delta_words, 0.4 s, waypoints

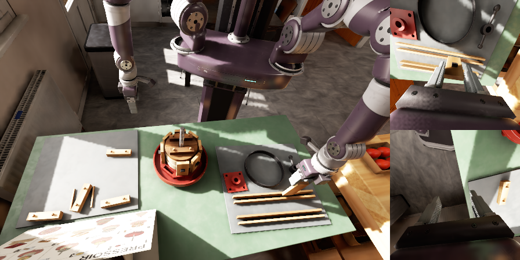R -216 627 603, 0 100 0, 11 0 -99, 70. L 428 610 261, 0 100 0, 100 0 10, 45. Base. Camera 760, 7 80 60, 100 -9 0

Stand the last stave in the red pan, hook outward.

R right 0 tipaway 0 L left 64 up 11 near 14 cw 24 close 10
